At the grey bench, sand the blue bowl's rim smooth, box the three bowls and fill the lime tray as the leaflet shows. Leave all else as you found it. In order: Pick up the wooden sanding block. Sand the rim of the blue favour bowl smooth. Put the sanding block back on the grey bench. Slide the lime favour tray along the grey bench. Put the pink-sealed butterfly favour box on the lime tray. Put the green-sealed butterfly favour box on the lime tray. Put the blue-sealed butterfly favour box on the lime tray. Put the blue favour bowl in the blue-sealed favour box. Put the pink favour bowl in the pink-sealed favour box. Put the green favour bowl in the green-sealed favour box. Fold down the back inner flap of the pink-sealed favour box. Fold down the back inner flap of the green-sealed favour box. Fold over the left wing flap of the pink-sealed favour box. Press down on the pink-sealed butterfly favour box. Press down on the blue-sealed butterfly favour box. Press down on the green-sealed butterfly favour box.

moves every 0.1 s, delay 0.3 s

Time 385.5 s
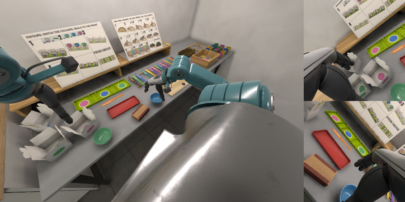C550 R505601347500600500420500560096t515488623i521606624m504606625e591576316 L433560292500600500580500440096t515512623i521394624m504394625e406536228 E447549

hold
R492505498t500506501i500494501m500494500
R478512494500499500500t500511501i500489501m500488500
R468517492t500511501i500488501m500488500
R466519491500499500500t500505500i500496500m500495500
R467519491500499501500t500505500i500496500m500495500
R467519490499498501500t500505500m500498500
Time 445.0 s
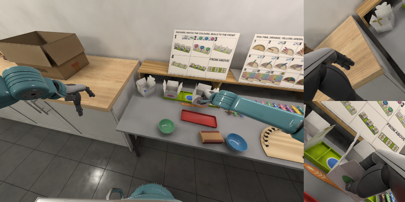C547 R583617357499598522529480593000t516540624i522552625m505552625e620562267 L424590329500600500497500400096t515512623i521394624m504394625e369542254 E502547

R537514512501503501500
R527518507
R518514504501501500500
R510508503501501500500
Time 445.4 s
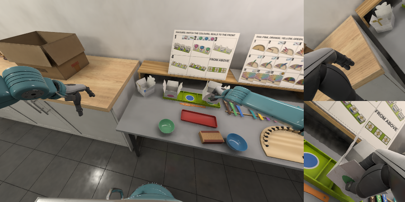C547 R602619365499597523533479592000t516540624i522552625m505552625e622560266 L424590329500600500497500400096t515512623i521394624m504394625e369542254 E502547

R505503501
hold
hold
hold
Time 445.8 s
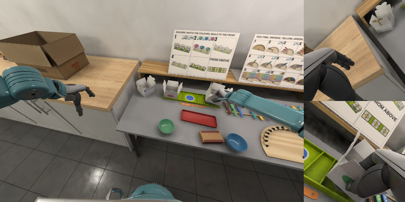C547 R609625367499597524535478591000t516540624i522552625m505552625e622562266 L424590329500600500497500400096t515512623i521394624m504394625e369542254 E502547

R499501500501497498500
R498501499501494497500
R499502498501492496500
R499502499501493496500
R499506500500495498500
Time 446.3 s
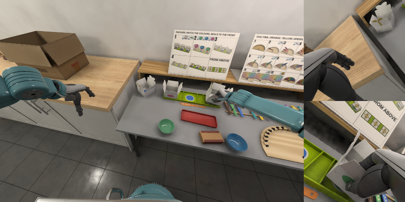C547 R609625366499597525533477591000t516540624i522552625m505552625e622562265 L424590329500600500497500400096t515512623i521394624m504394625e369542254 E502547

R500510499
R501508497
R503504495499500499500
R501504499495500496500
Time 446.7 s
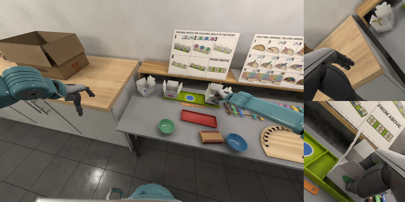C547 R609626366502597526523475594000t516540624i522552625m505552625e622562265 L424590329500600500497500400096t515512623i521394624m504394625e369542254 E502547

R498506503490500494500
R497505505492500496500
R498504503 L500500500
hold
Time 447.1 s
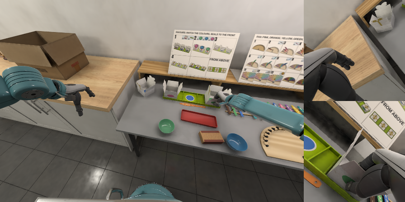C547 R610628365502597524523476594000t516540624i522552625m505552625e622562265 L424590329500600500497500400096t515512623i521394624m504394625e369542254 E502547

hold
hold
R500501501t501511496i499493497m500496498
Rt500504499i500498499m500499499
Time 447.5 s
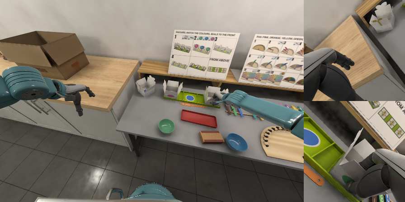C547 R609631366507599515522483596000t516540624i522552625m505552625e619562269 L424590329500600500497500400096t515512623i521394624m504394625e369542254 E502547

Rt500499500i500501500m500501500
R500500500t500499500i500501500m500501500
Rt500498500i500502500m500502500
R500499500t500498500i500502500m500502500
Rt500494500i500506500m500507500
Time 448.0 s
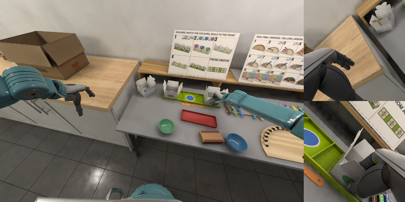C547 R609631366507599516522483596000t515539624i522553625m505553625e619562269 L424590329500600500497500400096t515512623i521394624m504394625e369542254 E502547

R500496500t500489500i500511500m500512500
R499489498t500484500i500516500m500513500
R499480496t500488500i500513500m500513500
R499469493e511483493
R498462490
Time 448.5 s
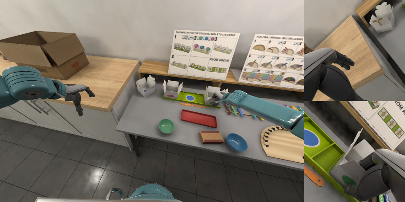C547 R609630366507599515522483596012t515533624i522560625m505560625e619562269 L424590329500600500497500400096t515512623i521394624m504394625e369542254 E502547

R497458488m499501500
R497458489t500499500
R499457492499500499500
R499460496
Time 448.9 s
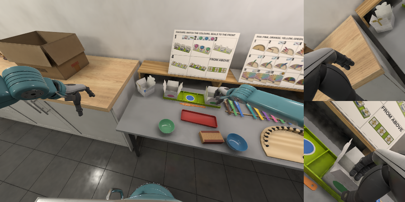C547 R608618363507598516522483596036t515521624i522572625m505573625e624556265 L424590329500600500497500400096t515512623i521394624m504394625e369542254 E502547

R499475498
R500491499
hold
hold
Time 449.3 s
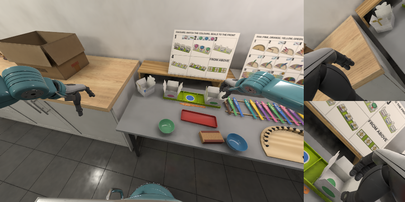C547 R607600360508598515522483596037t515521624i522573625m504573625e627550262 L424590329500600500497500400096t515512623i521394624m504394625e369542254 E502547

hold
B500501498
B502503491
B504505481
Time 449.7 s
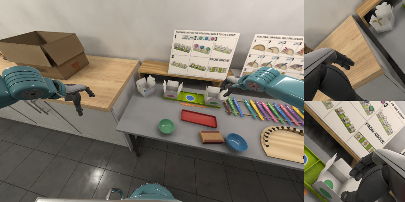C547 R607598359508599515522484596037t515521624i522573625m504573625e627549261 L424590329500600500497500400096t515512623i521394624m504394625e369542254 E502547

R500500501 B507508470
B509511460
B511514452
B512516444
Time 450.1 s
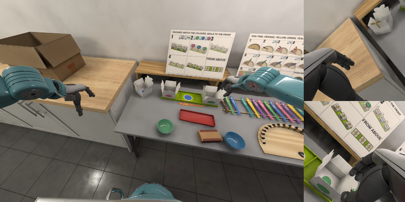C547 R607598359508599515522484596037t515521624i522573625m504573625e627549263 L424590329500600500497500400096t515512623i521394624m504394625e369542252 E502547

B514518437
B516519431
B517521427
B518521424
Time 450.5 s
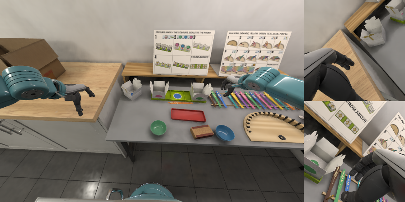C547 R608598360508599515522483596037t515521624i522573625m504573625e627549264 L424590329500600500497500400096t515512623i521394624m504394625e369542250 E502547

B518522422
B518522421
B518522422
B518521424
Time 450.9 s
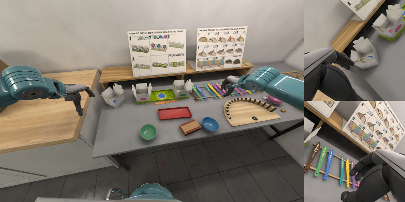C547 R608598360508599515522483596037t515521624i522573625m504573625e627549264 L424590329500600500497500400096t515512623i521394624m504394625e369542250 E502547

B517520427
B515518432
B514517438
B512515445
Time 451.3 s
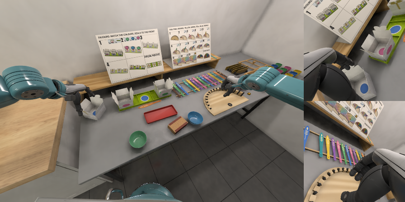C547 R608598359508599515522483596037t515521624i522573625m504573625e627549264 L424590329500600500497500400096t515512623i521394624m504394625e369542250 E502547

B510513453
B508511462
B506509472
B504505482
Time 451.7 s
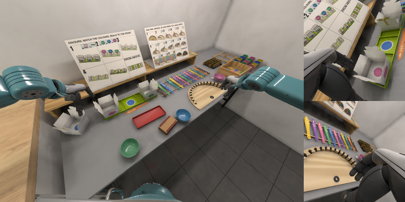C547 R608598359508599515522483596037t515521624i522573625m504573625e627549263 L424590329500600500497500400096t515512623i521394624m504394625e369542251 E502547

B502502492
hold
hold
hold
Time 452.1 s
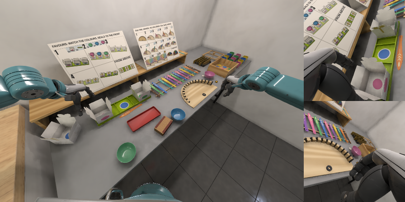C547 R608598359508599515522484596037t515521624i522573625m504573625e627549262 L424590329500600500497500400096t515512623i521394624m504394625e369542254 E502547

hold
hold
E506501
E527502
E557504
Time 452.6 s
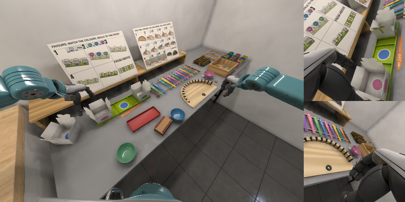C547 R607598359508599515522484596037t515521624i522573625m504573625e627549262 L424590329500600500497500400096t515512623i521394624m504394625e369542254 E502547

E583505
E592505
E579504
E550503
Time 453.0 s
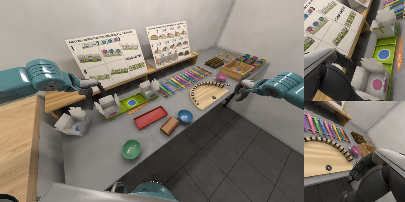C548 R625598343510599514535484592037t515521624i522573625m504573625e631549243 L439589339500600500483500402096t515512623i521394624m504394625e374541273 E510547

hold
hold
hold
hold
